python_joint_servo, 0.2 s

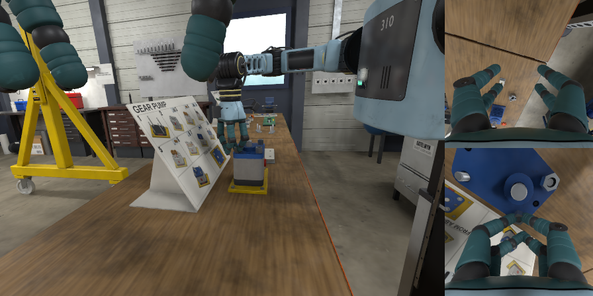R joints 92 40 -96 114 -90 85 125, 416 -110 123, 0 0 -100, -62 79 0, 4, tips 18 -10 129, 19 10 129, -19 7 131, -19 2 126. L joints 121 81 -92 110 -75 115 -131, 380 376 310, 0 0 -100, -96 -27 0, 57, tips 18 37 131, 19 -36 131, -19 -37 131, -19 37 131. Torso joints 754. Base. Camera 311 475 294, 21 -94 -27, -98 -21 -5
right.servo_j([1.613, 0.706, -1.672, 1.982, -1.575, 1.488, 2.181])
right.gripper.move(0.004)
right.move_thumb(0.018, -0.010, 0.129)
right.move_index(0.019, 0.010, 0.129)
right.move_middle(-0.019, 0.007, 0.131)
right.move_ring(-0.019, 0.002, 0.126)
left.servo_j([2.115, 1.406, -1.614, 1.928, -1.301, 1.998, -2.288])
left.gripper.move(0.057)
left.move_thumb(0.018, 0.037, 0.131)
left.move_index(0.019, -0.036, 0.131)
left.move_middle(-0.019, -0.037, 0.131)
left.move_ring(-0.019, 0.037, 0.131)
torso.move(0.754)
base.move(0.000, 0.000, 0.000)

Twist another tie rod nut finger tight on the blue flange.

right.servo_j([1.611, 0.710, -1.670, 1.982, -1.576, 1.490, 2.291])
right.gripper.move(0.000)
right.move_thumb(0.018, 0.010, 0.118)
right.move_index(0.019, -0.019, 0.110)
right.move_middle(-0.019, -0.026, 0.107)
right.move_ring(-0.019, 0.023, 0.111)
left.gripper.move(0.058)
left.move_index(0.019, -0.037, 0.131)
